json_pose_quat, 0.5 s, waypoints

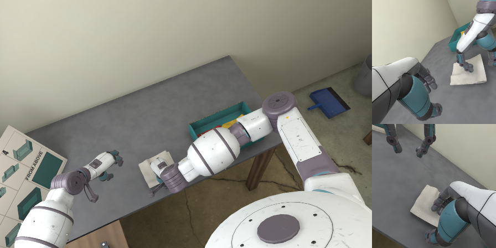R 600 25 763, -3 1 -100, 100 -4 -3, 51, tips 21 22 153, 30 94 155, 6 94 154. L 713 185 835, 12 -21 -97, -48 85 -24, 38, tips 21 -29 153, 30 -87 155, 6 -87 155. Base. Camera 112 144 2007, 46 -24 -85, -51 -86 -4
{"right": {"position": [0.600, 0.025, 0.763], "rotation": [0.012, -0.722, -0.692, 0.009], "gripper": 0.051, "thumb": [0.021, 0.022, 0.153], "index": [0.030, 0.094, 0.155], "middle": [0.006, 0.094, 0.154]}, "left": {"position": [0.713, 0.185, 0.835], "rotation": [0.030, -0.253, 0.960, -0.115], "gripper": 0.038, "thumb": [0.021, -0.029, 0.153], "index": [0.030, -0.087, 0.155], "middle": [0.006, -0.087, 0.155]}, "base": [0.000, 0.000, 0.000]}

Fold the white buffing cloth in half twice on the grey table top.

{"right": {"position": [0.556, 0.029, 0.761], "rotation": [0.012, -0.730, -0.684, 0.013], "thumb": [0.021, 0.023, 0.153], "index": [0.030, 0.093, 0.155], "middle": [0.006, 0.093, 0.154]}, "left": {"position": [0.713, 0.185, 0.836], "thumb": [0.021, -0.028, 0.153]}}
